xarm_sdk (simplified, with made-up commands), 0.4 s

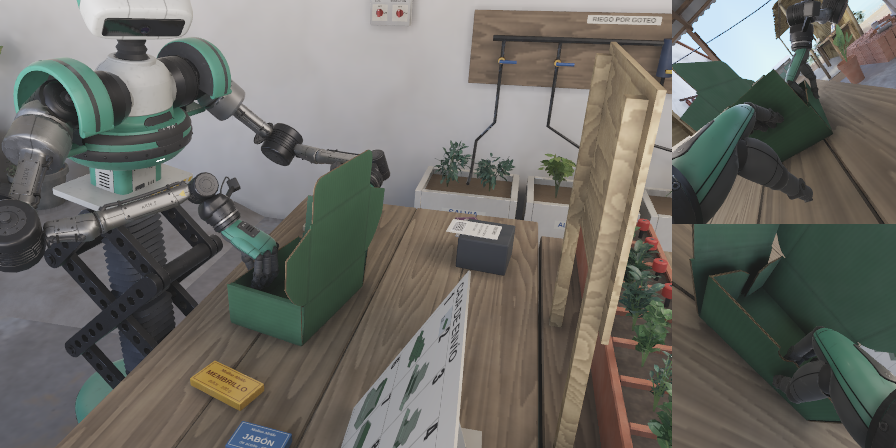R 445 -133 824, 1 0 -100, 98 18 1, 0, tips 16 39 124, 21 52 126, 6 49 125, -12 46 121, -28 48 110. L 510 96 851, 0 -56 -83, 0 83 -56, 96, tips 20 9 124, 21 -106 124, 4 -106 125, -13 -108 121, -29 -105 102. Base. Camera 1022 -994 1406, -39 82 -41, 90 43 0
right.set_servo_cartesian([444.7, -132.8, 824.1, 179.3, 0.2, 100.2])
right.set_gripper_position(0)
right.move_thumb(15.9, 39.5, 123.8)
right.move_index(20.8, 52.2, 125.7)
right.move_middle(6.3, 49.4, 124.9)
right.move_ring(-11.7, 46.0, 121.4)
right.move_little(-28.0, 48.4, 109.5)
left.set_servo_cartesian([510.4, 96.3, 850.6, -145.8, 0.2, -179.8])
left.set_gripper_position(850)
left.move_thumb(19.7, 8.8, 124.2)
left.move_index(21.3, -106.2, 124.0)
left.move_middle(4.1, -106.1, 125.2)
left.move_ring(-12.6, -108.0, 121.5)
left.move_little(-29.1, -104.8, 101.7)
base.move(0.0, 0.0, 0.0)

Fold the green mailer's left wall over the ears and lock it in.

right.set_servo_cartesian([443.2, -132.9, 819.8, 179.9, 0.1, 100.2])
right.move_thumb(15.2, 72.5, 105.9)
right.move_index(19.0, 29.3, 113.8)
right.move_middle(5.1, 39.3, 119.4)
right.move_ring(-11.3, 43.7, 120.4)
right.move_little(-27.9, 48.4, 109.5)
left.set_servo_cartesian([511.7, 89.4, 857.5, -144.7, 0.3, -180.3])
left.set_gripper_position(724)
left.move_thumb(15.0, -2.9, 124.8)
left.move_index(21.3, -96.3, 125.3)
left.move_middle(4.1, -94.9, 125.5)
left.move_ring(-12.6, -97.2, 121.8)
left.move_little(-27.7, -96.9, 106.5)
